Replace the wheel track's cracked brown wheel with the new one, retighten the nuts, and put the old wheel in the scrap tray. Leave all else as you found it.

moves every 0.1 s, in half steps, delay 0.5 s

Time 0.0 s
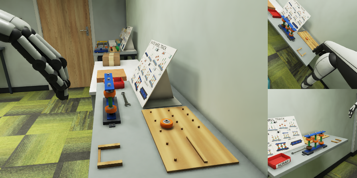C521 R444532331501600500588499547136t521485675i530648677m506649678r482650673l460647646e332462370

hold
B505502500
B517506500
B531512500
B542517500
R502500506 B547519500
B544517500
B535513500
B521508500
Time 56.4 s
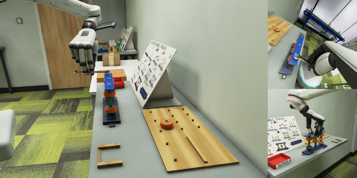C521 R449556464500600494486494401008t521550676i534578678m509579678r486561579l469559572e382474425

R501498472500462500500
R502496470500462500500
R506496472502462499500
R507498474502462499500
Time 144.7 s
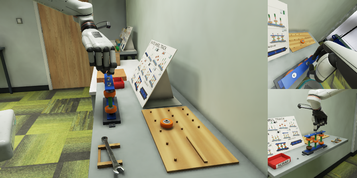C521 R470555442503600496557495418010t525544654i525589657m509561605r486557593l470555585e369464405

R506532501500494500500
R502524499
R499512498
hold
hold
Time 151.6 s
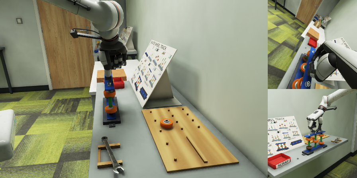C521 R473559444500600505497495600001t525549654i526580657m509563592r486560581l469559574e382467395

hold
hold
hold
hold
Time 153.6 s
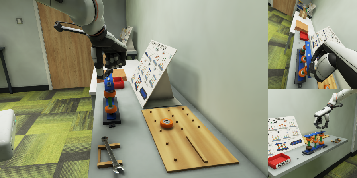C521 R473555426501600506538494592001t525549654i526580657m509563592r486560581l469559574e366463392

R498600466496524498500
R497608487
R498600497497502500500
R497588500497500500500
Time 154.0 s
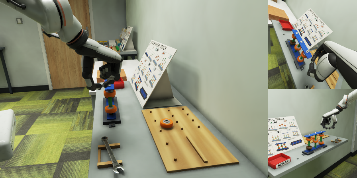C521 R473559405503600505577494564000t525550654i526580657m509563592r486560581l469559574e353462392

R497564500
R498546501
R498532501
R498522501
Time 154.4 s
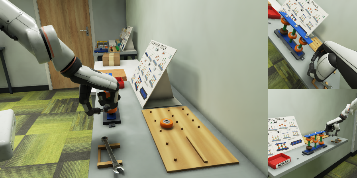C521 R473583395504600504588495547000t525550654i526580657m509563592r486560581l469559574e362462390

R498510501
hold
hold
hold
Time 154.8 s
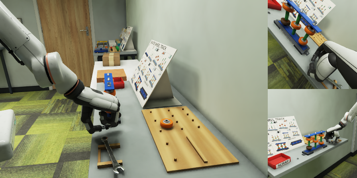C521 R473595395504600503588495547000t525550654i526580657m509563592r486560581l469559574e369464389

hold
hold
R501498502
hold
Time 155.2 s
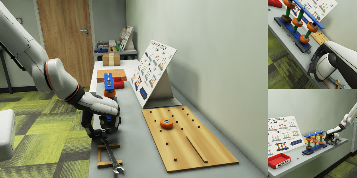C521 R473598395504600503588495547000t525550654i526580657m509563592r486560581l469559574e371464388

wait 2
Rt500502499i500498499
Rt501500500i500499500
Rt500499500i500501500
Rt500498500i500502500
Rt500498500i500503500
Rt500497500i500503500
Rt500495500i499507499m500499505r500499502l500499502
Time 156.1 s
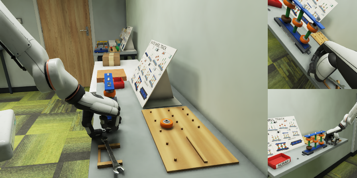C521 R473598396504600503588495547001t525550654i526580657m509563592r486560581l469559574e371464388

Rt499497500m500499508l500499505
Rm499500509r500498509l500498505
Rm499500507l500499503
R500498500m500500503r500500505l501500502
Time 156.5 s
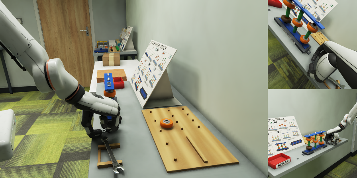C521 R473598396504600503588495547004t525548654i526582657m509563592r486560581l469559574e371464388

R500496500m500500503r500500503l501500502
R500486500i500499500r500500503l501500502
R499468498m500500502l500500502
R498448501500502500500r500499502l500500502
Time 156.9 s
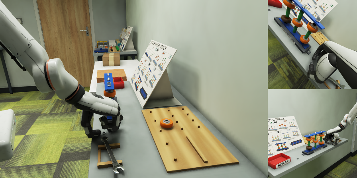C521 R473598396504600503588495547011t524544654i525589656m509562600r486559585l469557578e371464388

R498430504500504500500m500500501r500499501l500500502
R500428510500510500500
R502438516500518500500l501499501
R500446520498522501500l501499501
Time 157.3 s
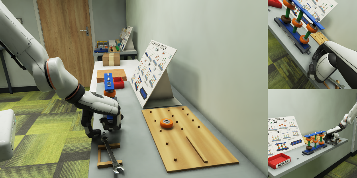C521 R473597396504600503588495547011t524544654i525590656m509562604r486558592l469557581e370464388

R500448523498524501500l501499501
R502454522498524501500
R500466520500524500500
R500474520500524500500
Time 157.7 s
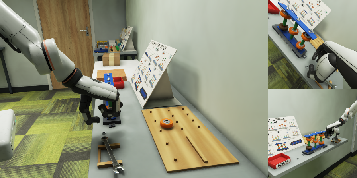C521 R473583397505600503590494543010t524544654i525589656m509562605r486557594l469557583e359462391

R500478520501522502500
R502476522500522500500
R500478520500522500500
R499476521498524501500
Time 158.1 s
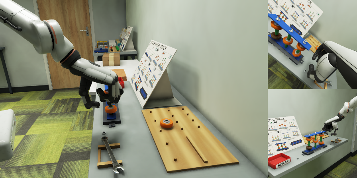C521 R473571402505600501597495524010t524544654i525589656m509562605r486557594l470555584e347462392

R500476523498526501500
R501474524499528498500
R503474526500528500500
R503472526498530501500
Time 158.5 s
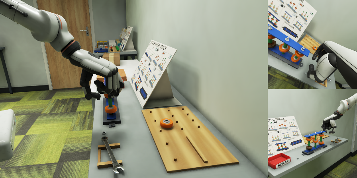C521 R474566406505600501600495507010t524544654i525589656m509562605r486557594l470555584e343462391

R503464536498542501500
R503458543498548501500
R502466539497542500500
R501484530498532501500
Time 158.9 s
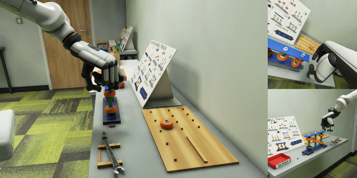C521 R474561411505600500599495489010t524544654i525589656m509562605r486557594l470555584e342463390

R501510517500520503500
R499528506500508503500
R498522501
hold
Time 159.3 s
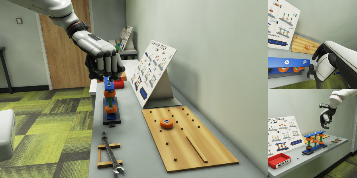C521 R474552419506600498590494457010t524544654i525589656m509562605r486557594l470555584e349462390

hold
hold
hold
hold
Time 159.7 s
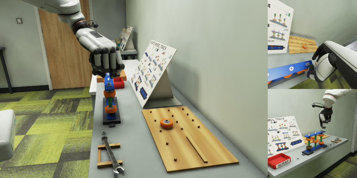C521 R474554423505600497584494445010t524544654i525589656m509562605r486557594l470555584e353462392

hold
hold
R498500497
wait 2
R500502500
R502514503500504500500
R504528505500506500500
R502532503
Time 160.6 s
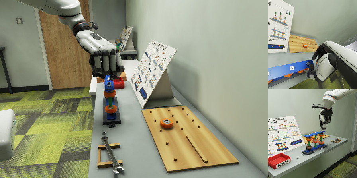C521 R474555423504600497584495446010t524544654i525589656m509562605r486557594l470555584e354462393

R500526500
R499512498
hold
Rt500500501
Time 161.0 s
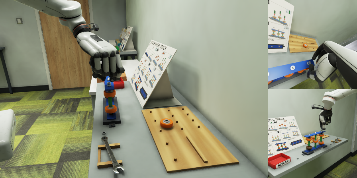C521 R474557423504600497583495444010t524544654i525589656m509562605r486557594l470555584e355462393

hold
Rt500501501
hold
R500502497
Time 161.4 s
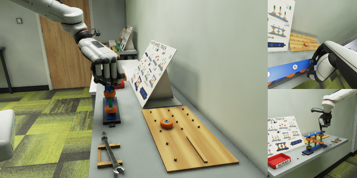C521 R475562423504600497582495444010t524544654i525589656m509562605r486557594l470555584e357462394

hold
hold
hold
R499500498t500504500i500495500
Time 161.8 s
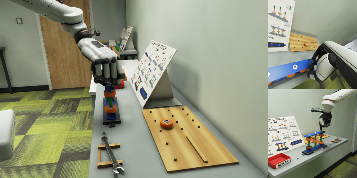C521 R475562423504600497582495444010t524545655i525589656m509562605r486557594l470555584e357462394

R499498498
Rt500504500
Rt500503500i500495500
Ri501495500
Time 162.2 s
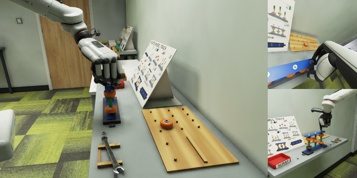C521 R475562423504600497582495444009t524545655i525589656m509562605r486557594l470555584e357462394

Rt500503500i501495500
R500500500t500499500i500499500
Rt500501498i500498498m500500499r500500498l500500499
Rt501503498i501497498m500499495r500500496l501500496
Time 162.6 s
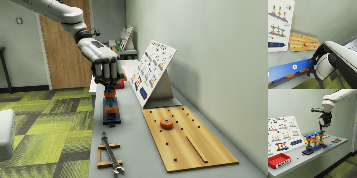C521 R475562423504600497582495444003t524549655i525585657m509562605r486557594l470555584e357462394

Rr500500496
Ri500496499m500500495r500500496l501501496
Rm500500495r500500496l501501496
Rr500500496
Rt500503499m500500496r500501496l500501497
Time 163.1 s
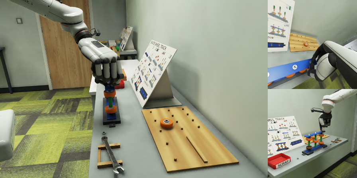C521 R475562423504600497582495444000t524550654i526581656m509562604r486557593l470555584e357462394

Rm500501496r500501496l500501497
R499498498500496500500
R500498500500478500500m500501498r499502498l500501498
R500500500500456500500
